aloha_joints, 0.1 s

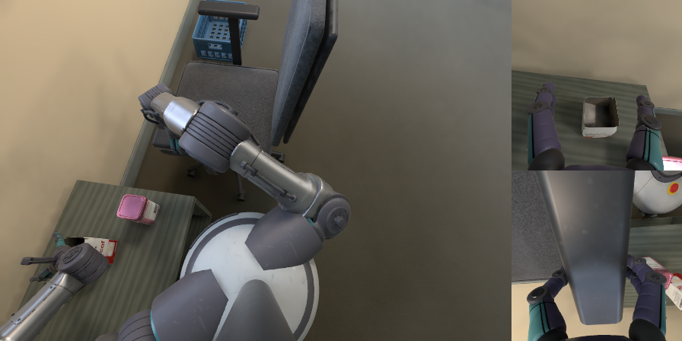R joints 132 -24 -1 73 -160 59 51, 398 -54 246, 0 0 -100, -71 70 0, 54, tips 0 -33 96, 8 32 97, -8 32 97. L joints 130 72 28 137 23 93 29, 324 360 244, 59 65 -47, 74 -67 0, 83, tips 0 50 96, 8 -49 97, -8 -49 97. Torso joints 12. Camera 25 -33 815, 29 -22 -93, -60 -80 0
[2.263, 1.262, 0.494, 2.386, 0.408, 1.625, 0.515, 1.00, 0.000, 0.050, 0.096, 0.008, -0.049, 0.097, -0.008, -0.049, 0.097, 2.312, -0.422, -0.022, 1.273, -2.789, 1.028, 0.892, 0.64, 0.000, -0.033, 0.096, 0.008, 0.032, 0.097, -0.008, 0.032, 0.097, 0.012]

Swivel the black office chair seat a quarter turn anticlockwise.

[2.265, 1.263, 0.494, 2.387, 0.408, 1.625, 0.514, 1.00, 0.000, 0.050, 0.096, 0.008, -0.049, 0.097, -0.008, -0.049, 0.097, 2.340, -0.403, 0.009, 1.321, -2.818, 1.000, 0.877, 0.47, 0.000, 0.005, 0.082, 0.008, -0.003, 0.086, -0.008, -0.003, 0.086, 0.012]
